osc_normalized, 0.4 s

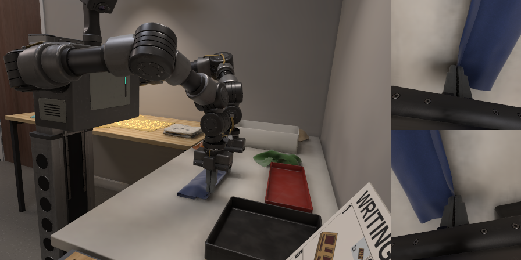R 543 -41 809, 0 0 -100, 100 0 0, 2. L 543 160 810, 0 0 -100, -100 1 0, 2. Base. Camera 765 -765 1161, -36 91 -22, 93 38 5

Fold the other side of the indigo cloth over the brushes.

[0.076, 0.000, -0.043, 0.000, 0.000, 0.000, 0.99, 0.064, 0.000, -0.042, 0.000, 0.000, 0.000, 1.00, 0.000, 0.000, 0.000]
